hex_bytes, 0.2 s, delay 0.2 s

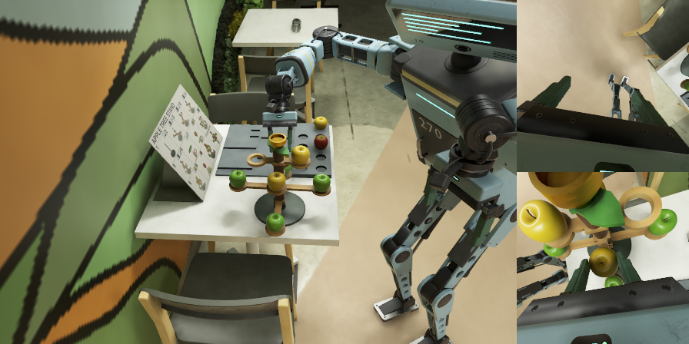R 31 810 1161, -2 84 -54, -99 5 12, 49. L 332 572 569, 0 100 0, -39 0 92, 110. Base. Camera 1749, -3 61 79, 100 5 0

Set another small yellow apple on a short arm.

8007FB80A80D80780262F800800800800800800000800800800
